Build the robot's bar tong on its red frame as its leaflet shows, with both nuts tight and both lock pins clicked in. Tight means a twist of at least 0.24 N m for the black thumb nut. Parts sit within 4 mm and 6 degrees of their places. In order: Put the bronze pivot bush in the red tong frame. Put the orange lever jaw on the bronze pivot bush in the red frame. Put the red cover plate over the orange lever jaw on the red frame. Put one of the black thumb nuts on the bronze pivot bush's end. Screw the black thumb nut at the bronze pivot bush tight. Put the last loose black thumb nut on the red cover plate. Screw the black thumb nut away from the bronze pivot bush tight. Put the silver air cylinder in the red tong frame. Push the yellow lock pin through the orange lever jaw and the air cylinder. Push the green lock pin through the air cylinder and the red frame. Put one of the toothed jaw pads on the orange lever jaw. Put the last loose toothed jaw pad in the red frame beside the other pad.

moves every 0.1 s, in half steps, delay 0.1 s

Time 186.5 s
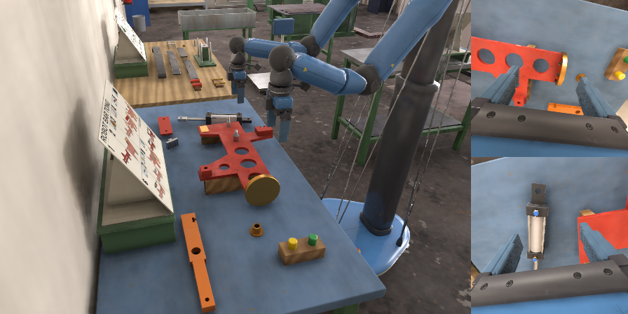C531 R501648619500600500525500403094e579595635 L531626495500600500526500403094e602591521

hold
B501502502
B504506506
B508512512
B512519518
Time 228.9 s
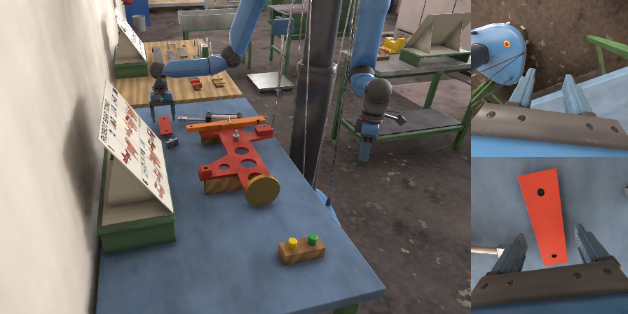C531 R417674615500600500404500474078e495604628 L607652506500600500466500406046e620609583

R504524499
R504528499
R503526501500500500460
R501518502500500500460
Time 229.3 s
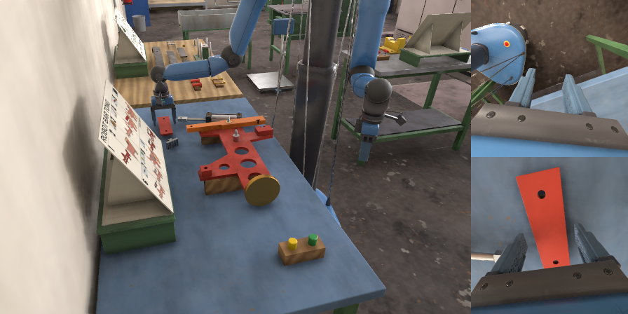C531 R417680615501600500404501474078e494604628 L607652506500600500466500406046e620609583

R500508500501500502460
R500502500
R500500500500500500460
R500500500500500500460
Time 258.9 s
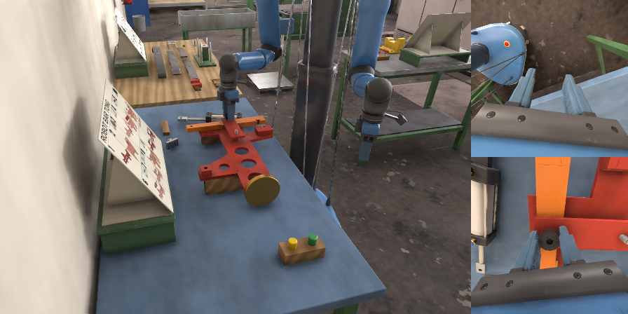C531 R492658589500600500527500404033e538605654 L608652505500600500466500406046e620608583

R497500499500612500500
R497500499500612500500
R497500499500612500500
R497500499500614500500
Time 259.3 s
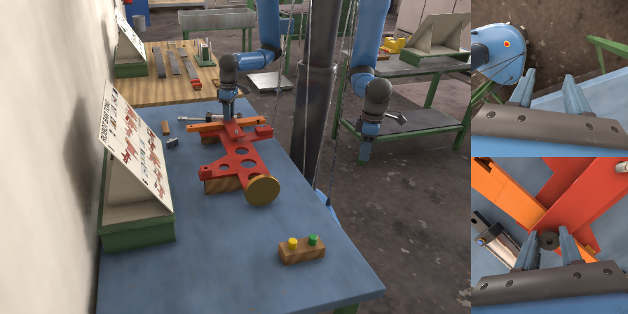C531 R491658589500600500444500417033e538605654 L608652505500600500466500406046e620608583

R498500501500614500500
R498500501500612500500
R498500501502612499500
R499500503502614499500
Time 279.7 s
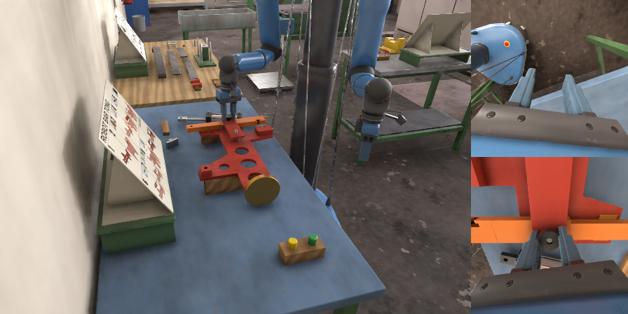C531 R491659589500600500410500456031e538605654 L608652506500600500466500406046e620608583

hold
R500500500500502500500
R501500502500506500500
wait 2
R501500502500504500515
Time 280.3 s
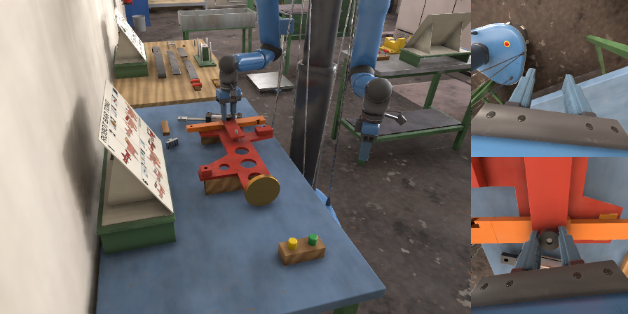C531 R491659589500600500409500458031e538605654 L607652505500600500466500406046e620608583

hold
hold
hold
hold
hold
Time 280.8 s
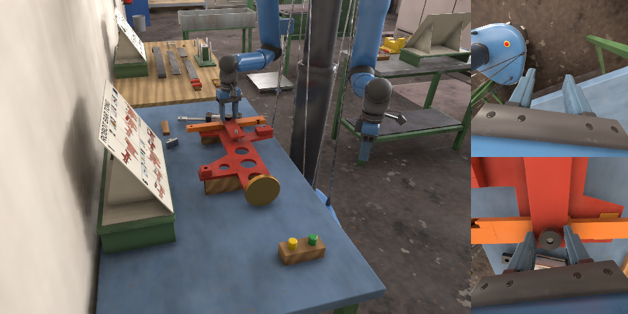C531 R491659589500600500409500459046e539605654 L608652506500600500466500406046e620608583

R497478499
R493458497500498500510
R470462491503482501500
R441478484503464501500
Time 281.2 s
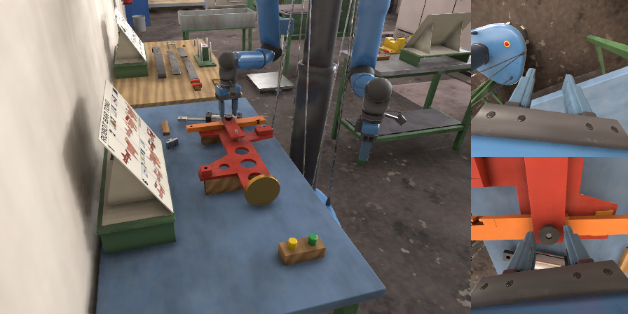C531 R490654589500600500410500456046e537606651 L608652506500600500466500406046e620608583

R413494472504450502500
R394506465504438502500
R387514465502432503500
R388520467503432505500
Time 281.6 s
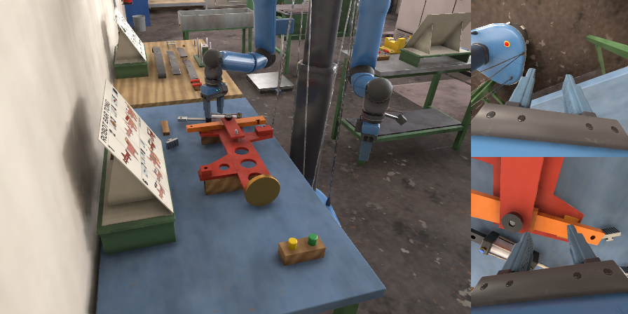C531 R470653582499600502435500424056e525609635 L608652505500600500466500406046e620608583

R387524465502432506500
R387524465501432504500
R388528467501432504500
R389532464500434507500
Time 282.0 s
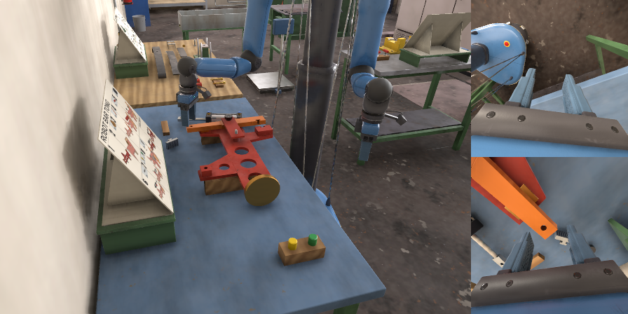C531 R445659575495600501482500402056e508606622 L608652506500600500466500406046e620608583

R390538463500436507500
R393542464499436506500
R403544467498440504500
R413542472498446504500
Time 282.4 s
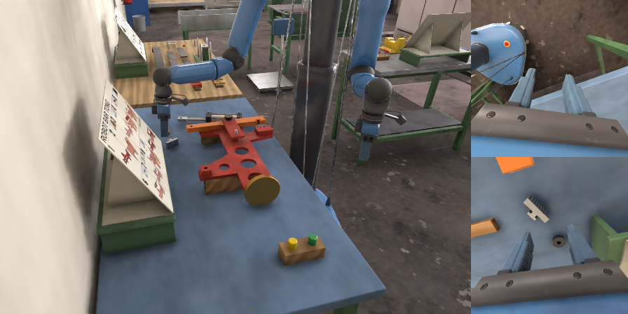C531 R421668567492600498531500405056e489599611 L607652505500600500466500406046e620608583

R440540480498462504500
R469538490498480504500
R489526495
hold
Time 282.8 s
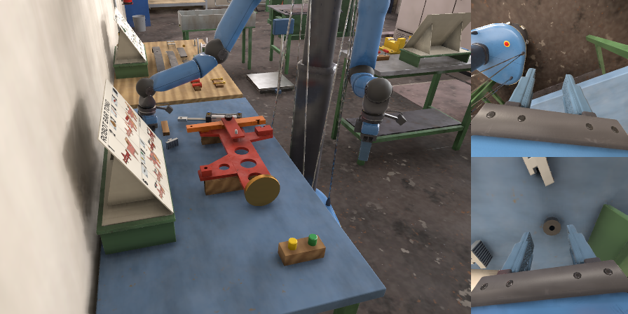C531 R409676564491599495554500416056e479592606 L607652505500600500466500406046e620608583

hold
hold
hold
hold
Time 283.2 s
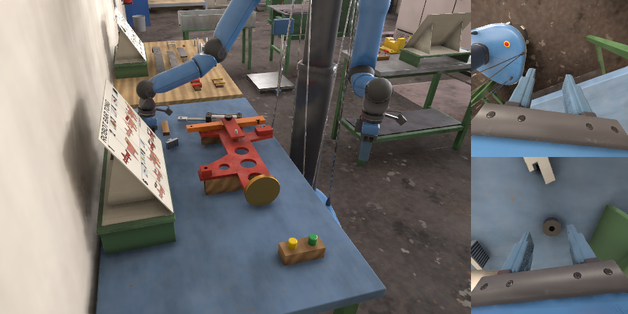C531 R409677563491599495553500415056e479592606 L608652506500600500466500406046e620608583

R504512495500498500500
R507526493500496500500
R504530495
R502530499500500500460
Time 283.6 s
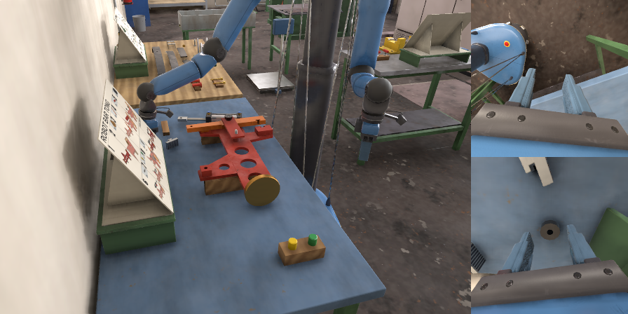C531 R410680562491599494555500416056e477590604 L607652506500600500466500406046e620608583

R502520499500500500460
R500508500500500500460
R500502500500500500460
R500500500500500500461
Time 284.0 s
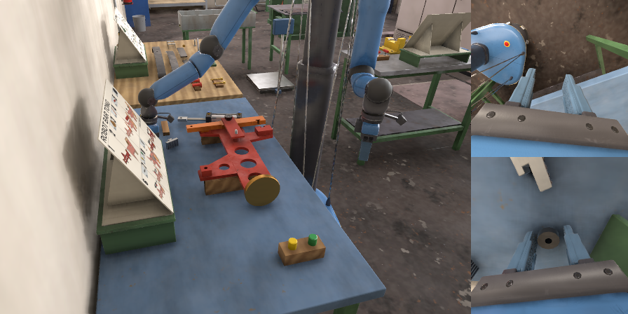C531 R410684562491599495555500416034e475588603 L607652505500600500466500406046e620608583

hold
hold
hold
hold
R506482501500494500500
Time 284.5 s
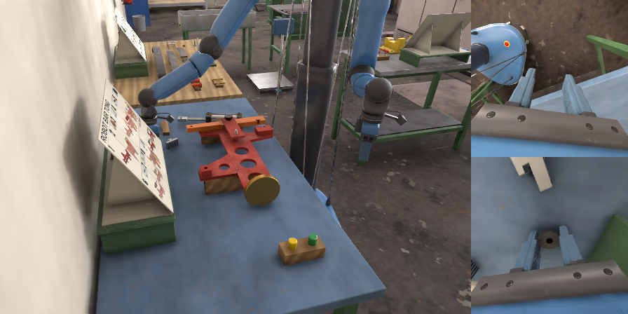C531 R410684562491599495555500416033e475588603 L607652506500600500466500406046e620608583

R514464500500482500500
R542460498500454500500
R567462496500428500500
R582466495500412500500
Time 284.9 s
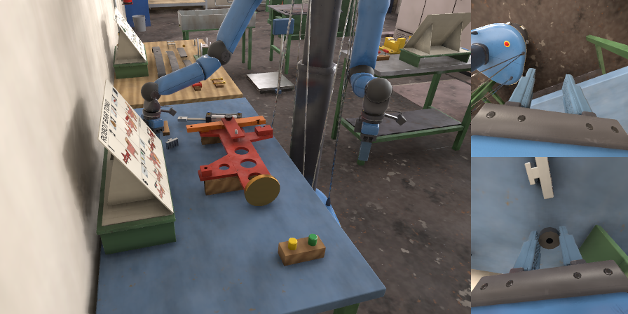C531 R419676562493599492579501439033e487597609 L607652505500600500466500406046e620608583

R589468493499402498500
R590470494499400498500
R591470496500398500500
R590470497500398500500
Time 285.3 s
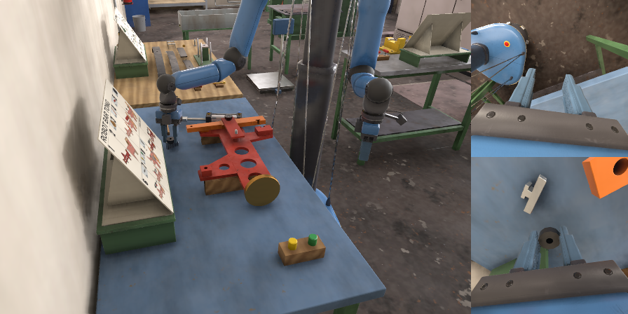C531 R439669561500599489599501511033e501604616 L607652505500600500466500406046e620608583

R589470500502400499500
R591470499502400499500
R591468496499400498500
R591468496499400498500
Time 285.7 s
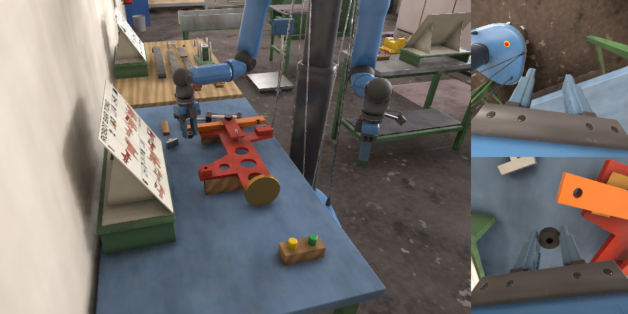C531 R459662560508599493564501577033e511607621 L607652506500600500466500406046e620608583

R590468497500398500500
R588470498500398500500
R587472499502400499500
R587470499502400499500
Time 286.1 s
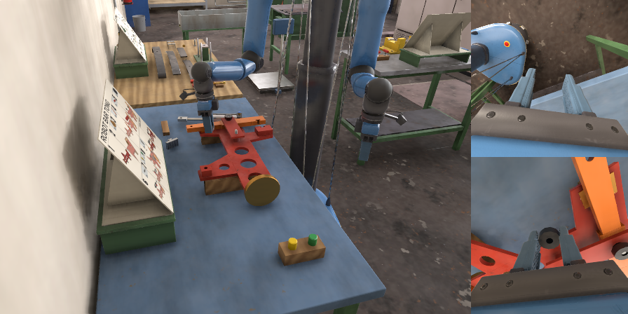C531 R478655560510600500492500600033e518608625 L607652506500600500466500406046e620608583

R585470498499402498500
R583474497497406499500
R576480494497414502500
R554498497500440500500
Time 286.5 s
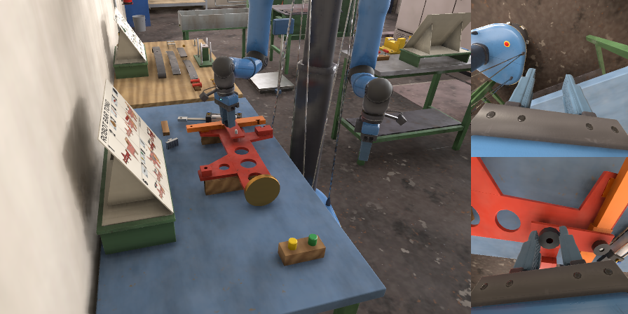C531 R496650559506600505428501570033e522608629 L608652506500600500466500406046e620608583

R530514501503466498500
R513512501503484498500
hold
hold
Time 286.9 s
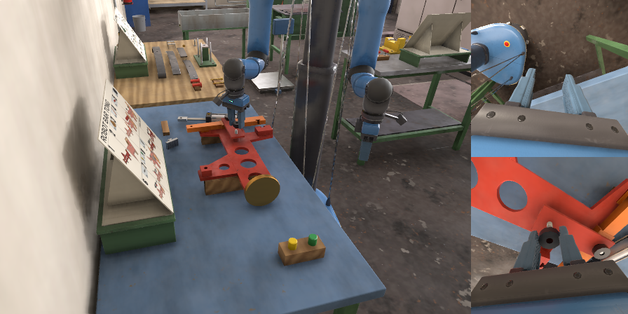C531 R500652560506599508418500557033e522608629 L607652505500600500466500406046e620608583

hold
R497506499501496497500
R494510499501494497500
R496510498502496499500
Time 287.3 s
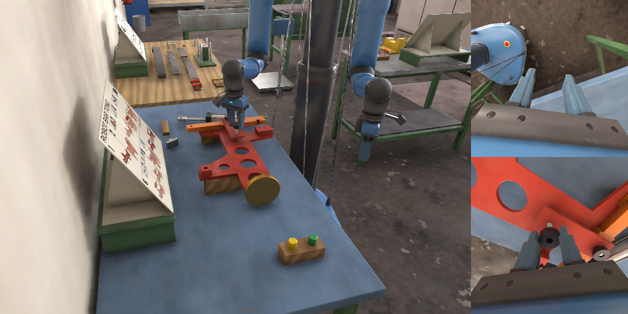C531 R499653559507599509417501555033e522608628 L608652506500600500466500406046e620608583

R497510499
R500510500
R501510502
hold
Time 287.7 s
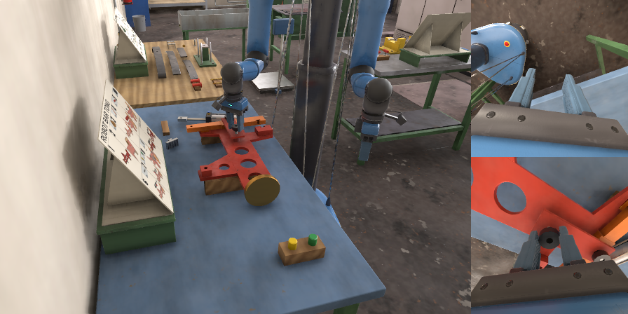C531 R499656559507599510416501555033e522608628 L607652505500600500466500406046e620608583

hold
hold
R500504500
R499508498
R499506498
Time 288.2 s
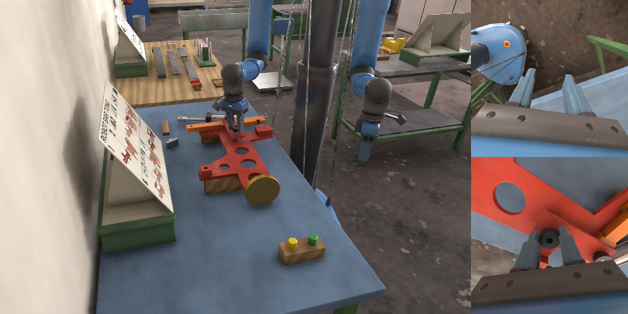C531 R499657559507599510416501555033e522608628 L607652506500600500466500406046e620608583

R500504500500500500517
hold
hold
hold
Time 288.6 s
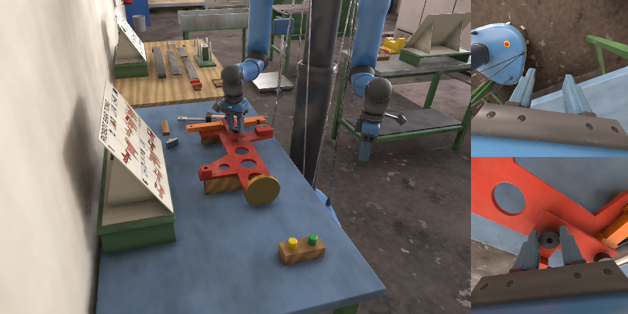C531 R499657559507599510416501555048e522608628 L608652506500600500466500406046e620608583

hold
R500500500497500502500
R500500500493500504500
R501498502493500504500
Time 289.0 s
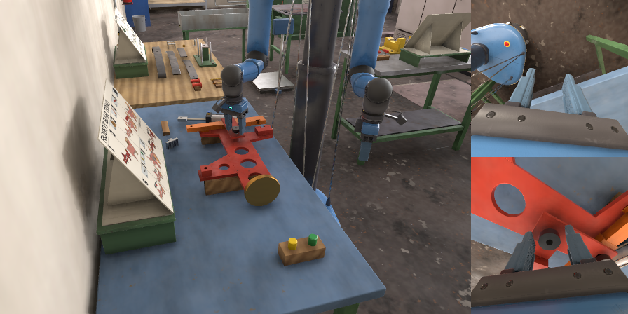C531 R499658559506599508416501555050e522608630 L607652505500600500466500406046e620608583

R500498500493500504500
R500502500493500504500
R500502500493500504500
R500500500493500504500
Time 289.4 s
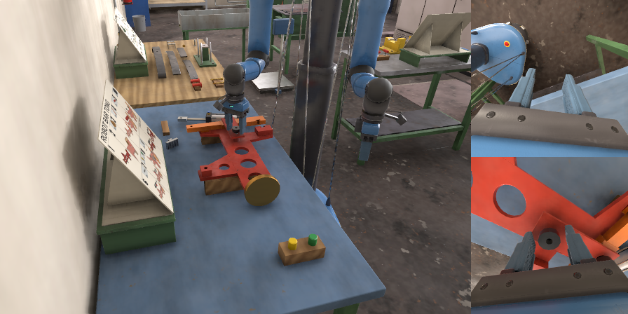C531 R499658559503600503416501555050e523609633 L607652506500600500466500406046e620608583

R500500500495500503500
hold
hold
R500500500500500500475
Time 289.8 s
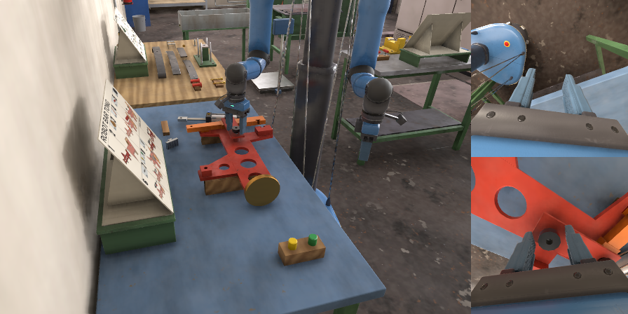C531 R499658559501600500416501555050e524609634 L607652506500600500466500406046e620608583

hold
hold
hold
hold
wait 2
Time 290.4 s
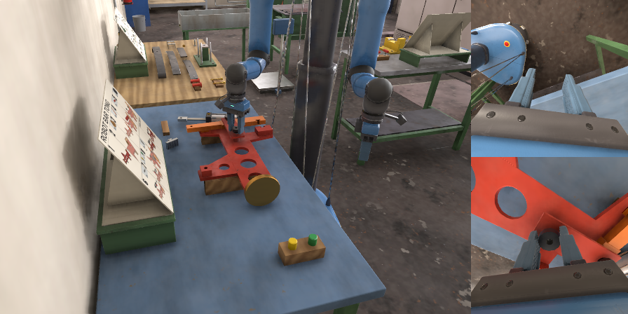C531 R499658559501600500416501555033e524609634 L608652505500600500466500406046e620608583

hold
R500498500500526500500
R498498501500574500500
R498500501500604500500
R498500501500614500500
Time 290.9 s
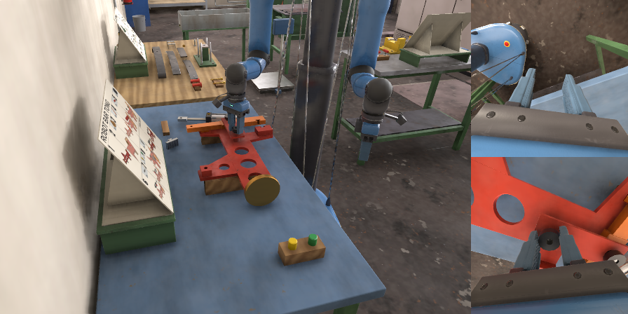C531 R499658559501600500442501582033e524609635 L608652505500600500466500406046e620608583

R498500501500616500500
R499500498500614500500
R499500498500614500500
R499498498500616500500
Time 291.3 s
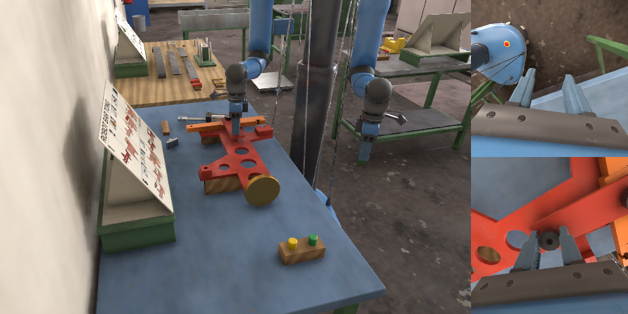C531 R499658559500600499527501596033e524609635 L608652506500600500466500406046e620608583

R499498498502616499500
R499498498502614499500
R499498498500614500500
R499498498500616500500
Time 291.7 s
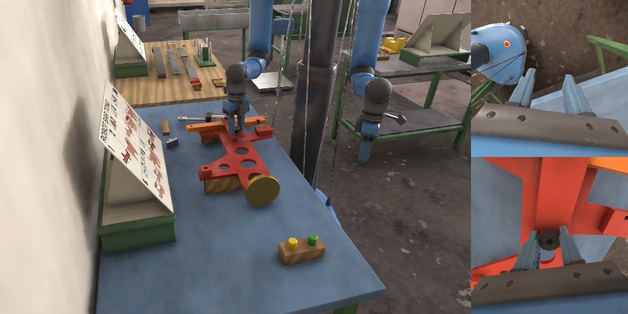C531 R500658559500600500592500540033e524609635 L608652506500600500466500406046e620608583

R499498498500616500500
R499498498500616500500
R498498497499616498500
R498498497500614500500
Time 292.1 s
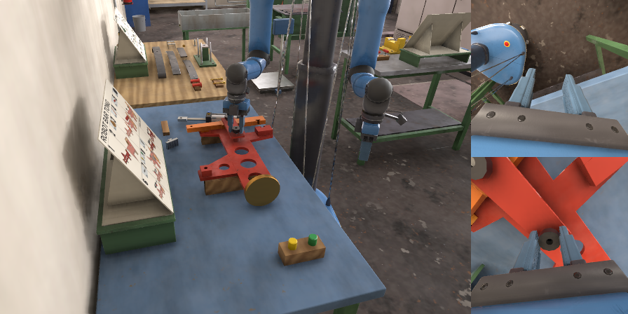C531 R500658559500600500589500453033e524609635 L608652506500600500466500406046e620608583

R498498497500614500500
R498498497500616500500
R496498498500616500500
R497498499500616500500
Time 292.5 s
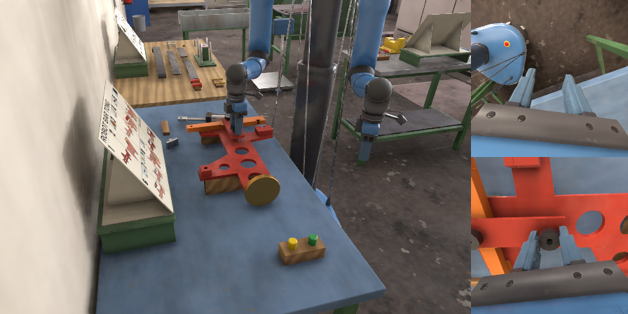C531 R500658559500600500520500402033e524609634 L608652506500600500466500406046e620608583

R497498499500616500500
R497498499500614500500
R497498499500616500500
R497500499500616500500
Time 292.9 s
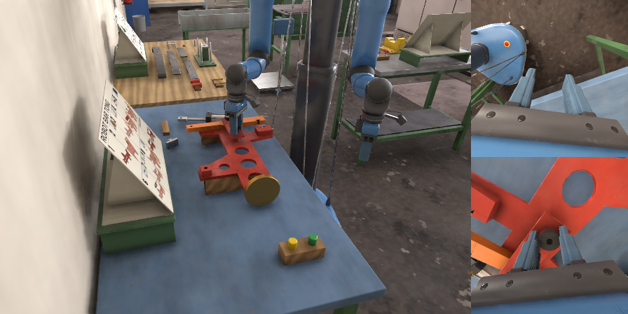C531 R499658559501600500436500423033e524609635 L608652505500600500466500406046e620608583

R497500499500616500500
R497498499500616500500
R498498501500588500515
R498498501500540500509
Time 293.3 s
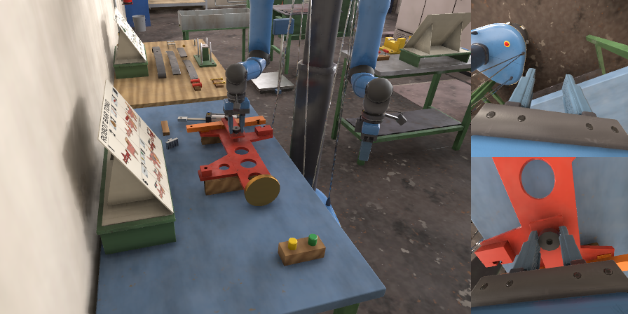C531 R499658559500600500400500498033e524609635 L608652505500600500466500406046e620608583

R498498501502510499500
hold
hold
R500500500
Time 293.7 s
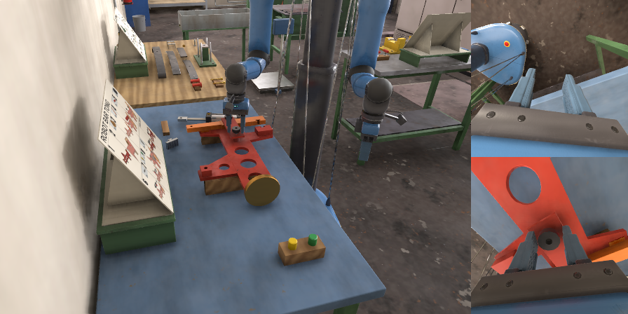C531 R499658559501600500400501509042e524609634 L607652506500600500466500406046e620608583

R500500500500474500500
R500500500498426501500
R500500500498394501500
R500500500500386500500
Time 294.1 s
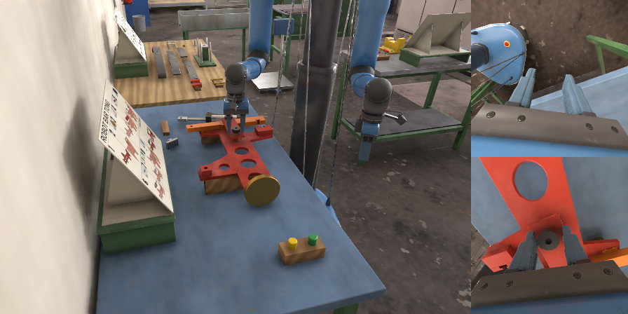C531 R499658559500600500404500471042e524609635 L607652505500600500466500406046e620608583

R500500500500386500500
R500500500500386500500
R500500500500386500500
R500500500500386500500
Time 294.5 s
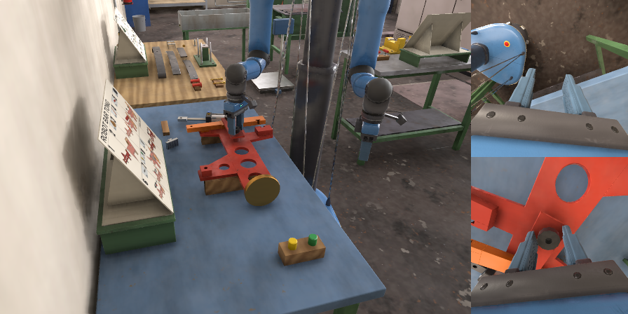C531 R499658559500600500462500408042e524609634 L607652506500600500466500406046e620608583

R500498500500386500500
R500498500500386500500
R500498500500386500500
R500500500500386500500
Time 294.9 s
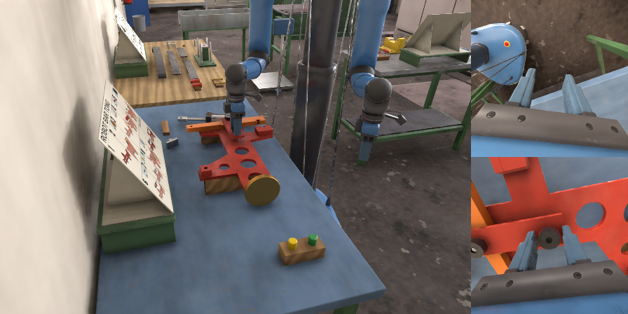C531 R499658559500600500547500412042e524609634 L608652506500600500466500406046e620608583

R500500500500386500500
R501500502500384500500
R501498502498384501500
R500500500498386501500
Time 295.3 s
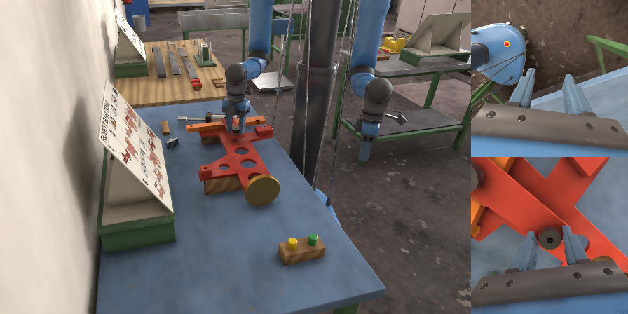C531 R499658559500600500598500481042e524609635 L607652505500600500466500406046e620608583

R500500500500386500500
R500498500500386500500
R500498500500386500500
R501500502500386500500
